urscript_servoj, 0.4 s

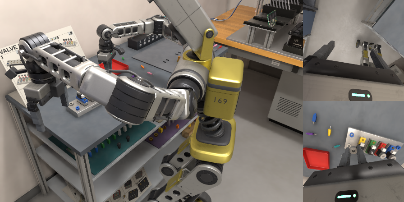R joints 90 39 -87 90 -90 93 -133, 491 -184 128, 0 0 -100, -6 100 0, 21. L joints -14 124 28 95 124 -96 20, 385 383 317, 0 0 -100, 0 -100 0, 110. Torso joints 383. Base. Camera -65 878 805, 24 -77 -59, -95 -30 1
servoj([1.5758, 0.6806, -1.5147, 1.5634, -1.5632, 1.6297, -2.3176]) # right
rq_move(207) # right
servoj([-0.2491, 2.1702, 0.4883, 1.6558, 2.1655, -1.6812, 0.3435]) # left
rq_move(0) # left
set_torso([0.383])
set_base([0.000, 0.000, 0.0000])

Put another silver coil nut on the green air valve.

servoj([1.5735, 0.4141, -1.5212, 1.2564, -1.5887, 1.6160, -2.8298]) # right
rq_move(221) # right
servoj([-0.2490, 2.1703, 0.4886, 1.6560, 2.1665, -1.6815, 0.3440]) # left
set_base([0.000, 0.000, -0.0001])
